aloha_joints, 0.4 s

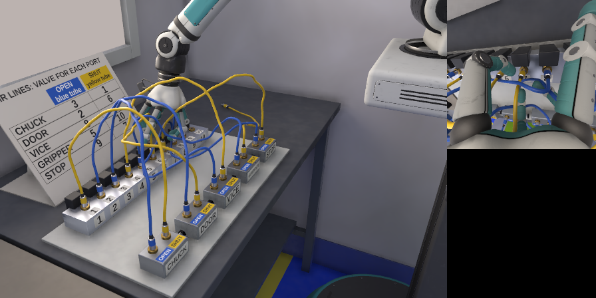R joints -18 58 79 17 36 157, 672 250 948, 7 20 -98, -87 -46 -16, 40, tips 0 -29 133, 110 -36 132, 17 23 133, -17 22 133, -113 -37 129. Torso joints 840. Base. Camera 51 1040 1442, 42 -77 -47, -88 -47 -1
[-0.321, 1.005, 1.385, 0.295, 0.635, 2.739, 0.26, 0.000, -0.029, 0.133, 0.110, -0.036, 0.132, 0.017, 0.023, 0.133, -0.017, 0.022, 0.133, -0.113, -0.037, 0.129, 0.840, 0.000, 0.000, 0.000]

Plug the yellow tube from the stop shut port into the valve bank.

[-0.322, 0.984, 1.385, 0.269, 0.661, 2.756, 0.25, 0.000, -0.028, 0.133, 0.113, -0.036, 0.129, 0.017, 0.022, 0.133, -0.016, 0.022, 0.133, -0.112, -0.037, 0.129, 0.840, 0.000, 0.000, 0.000]
